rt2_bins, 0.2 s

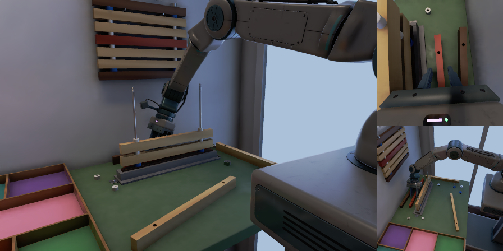R 698 197 41, -5 42 -91, 99 11 0, 38. Base. Camera -103 461 315, 87 -45 -21, -46 -89 -1

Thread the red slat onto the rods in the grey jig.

0 128 127 121 128 128 128 166 128 128 128
